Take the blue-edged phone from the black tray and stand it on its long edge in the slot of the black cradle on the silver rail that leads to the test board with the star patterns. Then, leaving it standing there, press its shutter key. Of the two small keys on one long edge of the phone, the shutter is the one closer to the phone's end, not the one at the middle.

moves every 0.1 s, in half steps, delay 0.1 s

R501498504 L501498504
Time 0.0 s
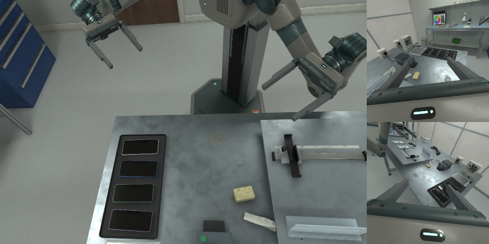C557 R430658430560544433429492430128e391670549 L556658366416533457454498589128e628713427

R501494504 L501492504
R501482504e500484498 L501480504e500484498
R500464502e500466498 L500464502e500466498
R500444502e499450496 L500444502e499448496
R501434504e499440496 L501434504e503438493
R501432504e499440496 L501432504e503436491
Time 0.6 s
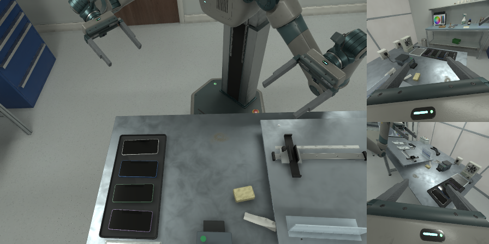C557 R430653430560544433429492430128e390666548 L556654366416533457454497589128e628708427

R501438504e499442496 L501438504e501440496
R500442502e500444498 L501440504e500444498
R500444502e502446498 L501442504e498444500
R501442504e502444498 L501442504e498444500
R501444504e502446500 L501444504e498446502
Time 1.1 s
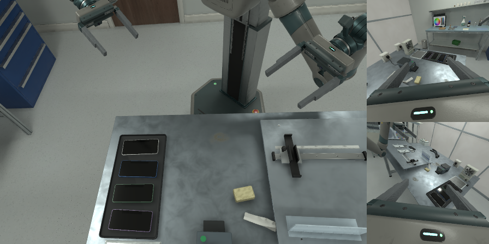C557 R430641430560545433429492430128e390654548 L556641366416533457454497589128e628696426

R501452504e502452502 L501452504e495452507
Re502466502 Le495468509
L498484502
hold
hold
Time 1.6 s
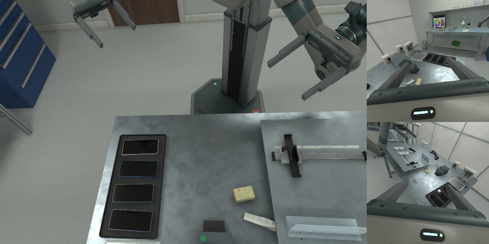C557 R430633430560545433429492430128e391646549 L556633366416533457454497589128e628688427

hold
R501496504
hold
R500498502498498500492 L492502503500502500497
R500504498494496503500 L470512501499506496500
R501510494489490506493 L442528495501510494495
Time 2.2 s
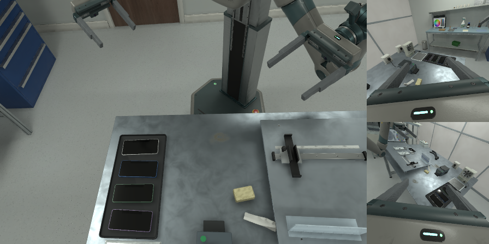C557 R430633430560544434429491430120e391646548 L555633366416533457454497589125e627688427

R500518490485486506500 L413542490501514492500
R500522486481482509493 L395552487500518490497
R499526484479480509500 L382560486500520488500
R499528482477478510492 L376562485500522488496
R501530482476478512500 L374562486500522488500
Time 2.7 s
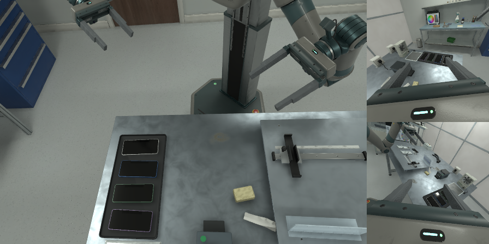C557 R430637427564541435436481425106e393650546 L539642363414538466463499593119e624687423

R499532482476478512493 L374562486502522488497
R501530482476478512500 L376564485502522488500e447488446
R499530482476478512492 L376564485500522488497e437488445
R501530480476476512500 L376564485500522488500e428490445
R499530482476476512492 L374562484500520488497e420488446
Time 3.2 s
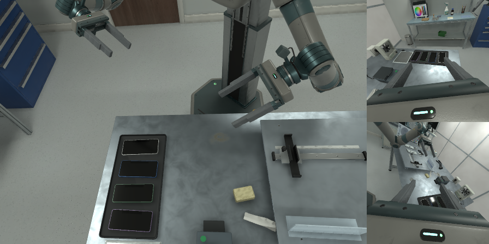C557 R430643423571536440451464421083e397656539 L514655359414546480478500597109e615685413

R501530482476476512500 L376564485500520488500e413490449
R499532482476478512493 L378566485500520488497e406494454
R501532482475478510500 L380570485500518490500
R499532482475478510492 L384574484500516490497
R499532484476478512500 L386580484501514492500
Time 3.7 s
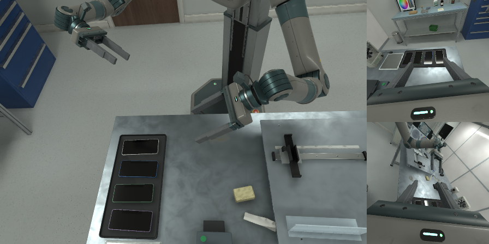C557 R430650418578532446468447422068e401658531 L489669355416554493492501600103e599683403

R501530484476476512493 L390586485501514492497
R501530484476476512500 L393590487499512492500
R501530482476476512492 L397594486499510494496e399514502
R499530482476478512500 L400598486499508496500e402516508
R499530484478480512493 L407602487499506496497e405516513
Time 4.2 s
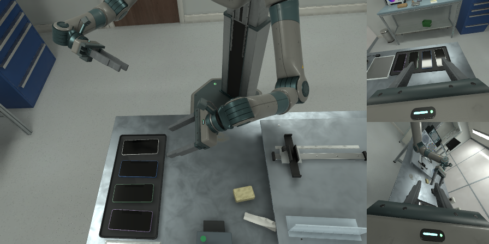C557 R430657414584529454485432428045e406658521 L467687351419559502502500600093e580684400

R500528488480482511500 L415600487
R500522490483484509492 L425596490498500498497
R501516494487488508500 L438582492
R501512496491490506500 L454562493
L473536498
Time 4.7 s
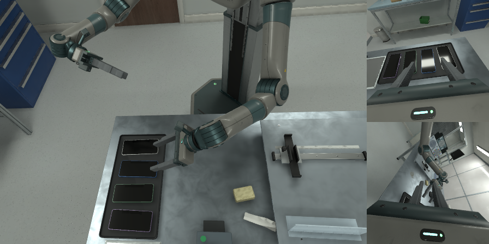C557 R429662411588529461498422438030e409655512 L450707348420560504505500600087e564687403

hold
L498502502500500500500
L500498502
hold
hold
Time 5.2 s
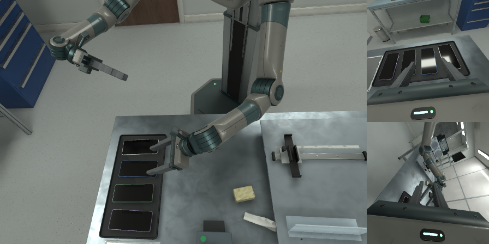C557 R429663410588529463501421439030e410653510 L447712348420560504505500600087e561688403

hold
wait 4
R501496506 L501494504
L501494506
hold
hold
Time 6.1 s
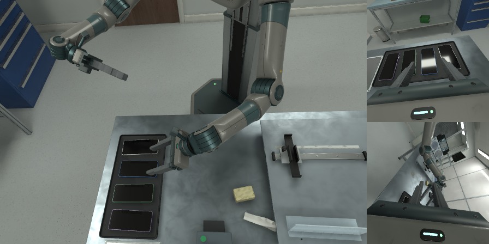C557 R429663411588529463501421439030e410653511 L447711348420560504505500600087e561688403

hold
L498500502
L480516503
L460534504500502500500
L444554507
L440564508500502498500
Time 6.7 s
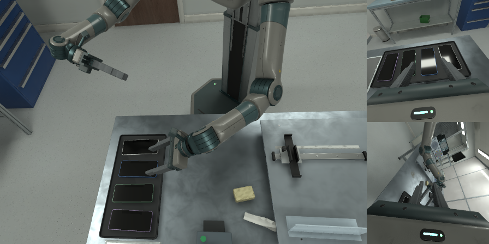C557 R429663411588529463501421439030e410653511 L445714348420560504505500600087e559688404

R501498506498500500500 L454562505
L470552505e454500514
L488540502498500500500
R503496504 L497532505
hold
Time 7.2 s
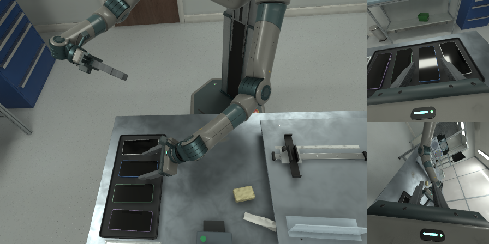C557 R429663411588529463501420440030e410654511 L436726348420560505506500600087e550688406

hold
L500500502
L500498502500500500460
L501498504500500500460
L501498504500500500460
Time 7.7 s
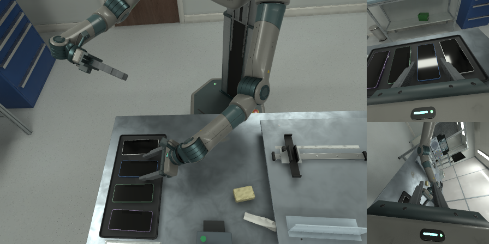C557 R429663411588529463501420440030e410654511 L436728348420560505506500600071e549688407

L501498504500500500490
L501498504500500500490
L501498504500500500490
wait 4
L500474502
L503448506502502500500
L510412513504504501500
L522388525511506502500
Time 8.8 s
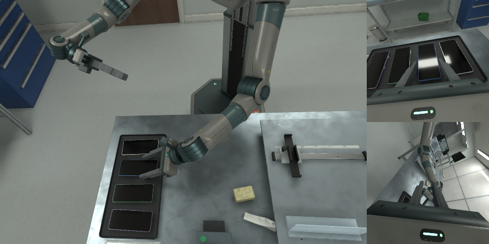C557 R429663411588529463501420440030e410654511 L436726349420560505507500600071e550688406

L542380548519512505500e531488481
L558382570528518508500
L575392587534522509500
L583402598538526510500
L590408605540528510500
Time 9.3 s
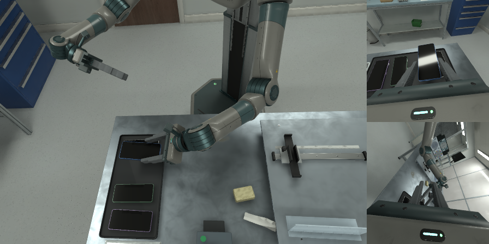C557 R429663411588529463501420440030e410654511 L445703360420556522516485598071e560687403

R504500501 L592412609542528511500e547512505
R523506494 L594410608544528511500e544516509
R546514484 L594412606544528511500e539516514
R571522474 L591414601542528509500e537514514
R582526467 L584420594538526510500
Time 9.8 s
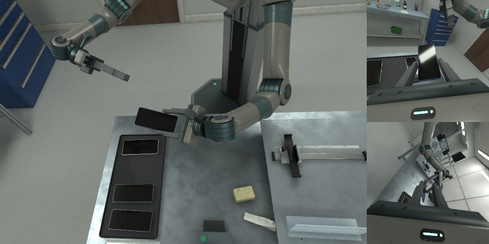C557 R433664409588529463501420440030e412656510 L463686380423540550535460585071e571690405

R578524469 L572432580532522509500
R565520475 L557446564526518508500
R542512485 L535464541517512505500
L518480523
L506490509
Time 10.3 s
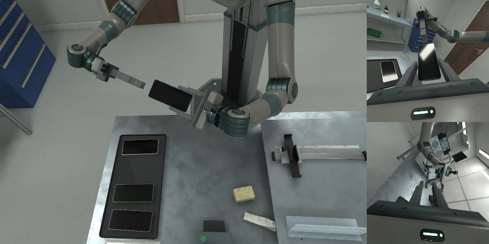C557 R446669403588529463501420440030e417661508 L476675394429525566547448571071e576692407

R503498504
hold
hold
R523506494
R546514484
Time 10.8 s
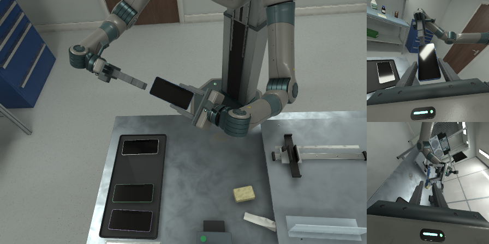C557 R447669403588529463501420440030e417662508 L476674394429525566548447570071e576692407

R565520477
R563520476500502500500
R544512485
R525506494 L501496504
hold
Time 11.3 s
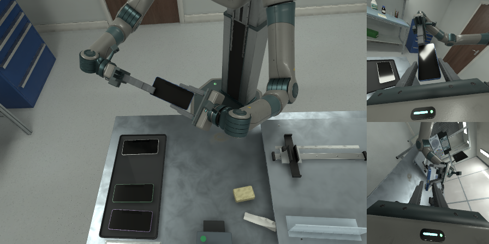C557 R457673399588529462501420440030e422665505 L476674394429525566548447570071e576692407

R503498504500500500470
R501498504
hold
hold
hold
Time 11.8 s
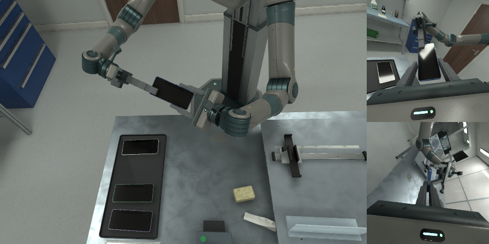C557 R458673398588530462501420439008e422666505 L476674394429525566548447570071e576692407

hold
L501498504500500500517
hold
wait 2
L505488493
L513474478
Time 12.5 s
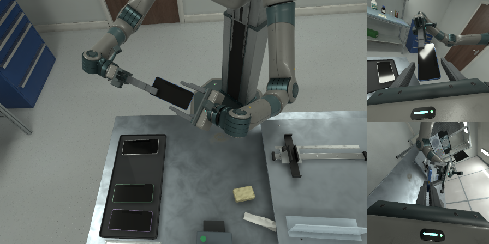C557 R458673398588530462501420439008e422666505 L476674394429525566548447570088e576692407

R500498502500504500500 L511468466504496499500
R500502500500512502500 L502474463508490497500
R497508496503522504500 L488486465515480492500
R497512494503532504500e485534547 L476492465520472487500
R495514493503538504500 L470494464524464484493
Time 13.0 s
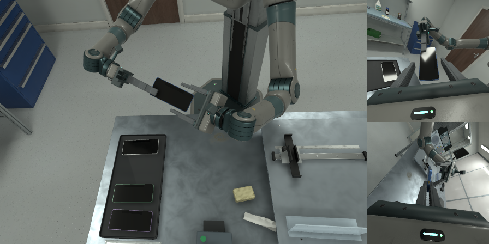C557 R458674397584532456498421439008e421669510 L476670387426523563542442570088e577689404

R495516493503542504500 L468496467525460482500e504512512
R495516493503542506500 L471498468527458481492e506514515
R495516493503542506500 L473498472527458481500e509516517
R493516493501542506500 L475498474527458481491e513514516
R493518495501542504500 L480498479527460481500e515514516
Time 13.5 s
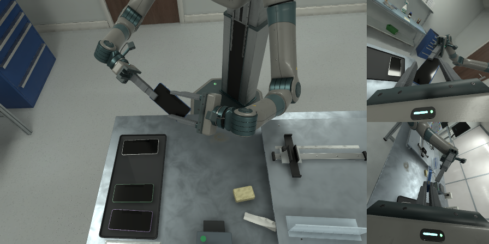C557 R457678395569536437485422439008e418675520 L471670380415523547517427567072e579691407

R493516495501542504500 L483500480528460483492
R493516495503542506500 L485502482528460483500
R493514495503544506500 L487506484527458481491
R493516495503544506500 L489508483525458482500
R491516497501544506500 L492512485525458482492
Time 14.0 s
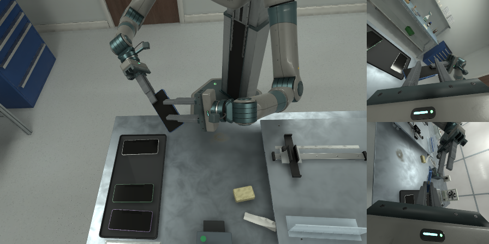C557 R455682393545541421471423444008e418681528 L467671376408527527490415552046e582694410

R491516497501542506500 L494516485527460481500
R489516498501542506500 L494518487528460483492e496512515
R489514498501544506500 L494522487527460481500e490514516
R489516498503544506500 L492526489527458481500
R490516500503544506500 L491530491527458481500
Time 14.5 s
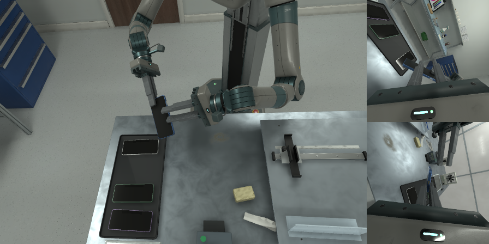C557 R453686392517544412459422453008e428691529 L466675372407536507467410529030e584696413

R490516500503544506500 L489534494527458481500
R490516502503544506500 L488538498527460481500
R490516502503544508500e587534472 L486542502527460481500
R490516504503544508500e584528470 L485548506527460481500
R490516504503540508500e576520472 L483548511525462482500
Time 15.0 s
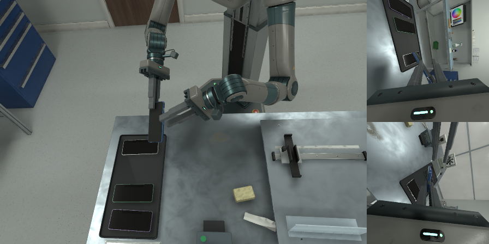C557 R451690392488546412449421465008e446700524 L463682370413548490451413500030e579699416

R495514505503534506500e569516475 L486544512520468485500
R497508505501524504500e550510482 L488532514515476490500
R499504504500514502500e529504489
hold
hold
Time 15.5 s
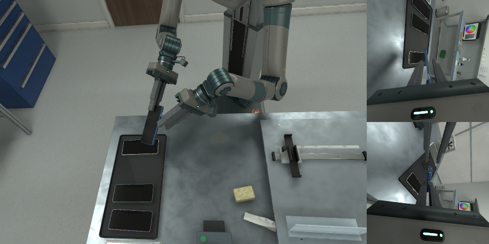C557 R449693392467547418445420476008e459703520 L461691372421558479446419477030e571703421

hold
hold
L501498504
hold
L501500504
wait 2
L485508506
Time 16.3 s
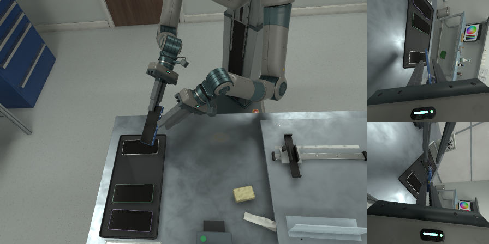C557 R449693392467547418445420476008e459703520 L461691372421558479446419476030e571703422

L469516511500500498500
L452528514
L446532515
L446530515500500500500
L456524513
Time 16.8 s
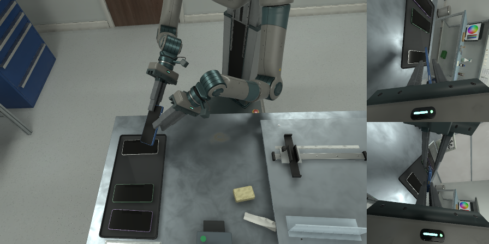C557 R449693392467547418445420476008e459703520 L453696374422559480445420476030e565704424

L471514511
hold
hold
L500500502500500500470
hold
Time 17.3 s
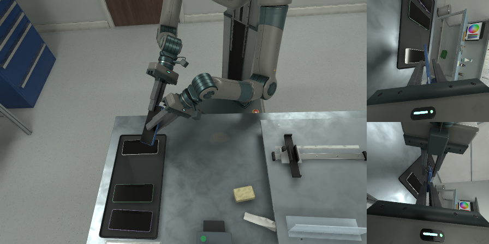C557 R449693392467547418445420476008e459703520 L448699375422559480446420476030e562705426

hold
hold
hold
L501496504
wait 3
R500496502498500500522
hold
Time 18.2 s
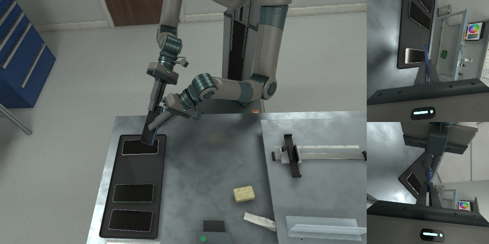C557 R449693392467547418445420476012e459703520 L448699375422559480445420476008e562705426

hold
R501498504
R507490521 L510496500497500496500
R520472551 L530494497494500491500
R522454584e497516533 L557494491489500483500
R512440610e483516543 L585492486484498476500
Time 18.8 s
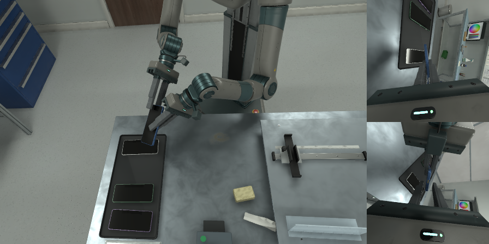C557 R451691396467547418445420476030e459705523 L451699375424561479443421477008e565704424

R485442618500500500540e464512552 L609492483479498471500
R453452613502500500540e449506561 L626490478476498465500
R437464597500500500540e442500558 L636488474474500462500
R437472577500500500540e445496551 L644486473473500458500
R454482554500502500540e459496537 L645488473473500458500
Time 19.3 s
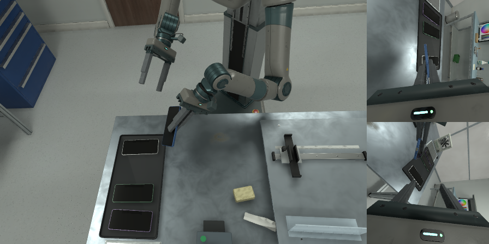C557 R445681417467547418445420476098e451706534 L474698370438572468427432488008e580699416

R473486531500502500517e477496520 L647486472473498458500
L647486472473498458500e604434453
R497496507 L647484472473498458500e619414444
L647482472473498458500e632388436
L648484474473500458500e628386449
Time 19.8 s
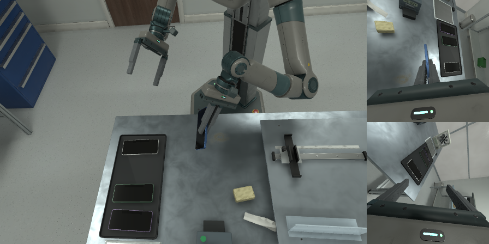C557 R441680421466547418445420477128e448706537 L503695365461579453411455498008e603685407

L646482475473500458500e616394465
L646482475473500458500
L642480473473498460500
L638480476475498459500
L624480478476498465500
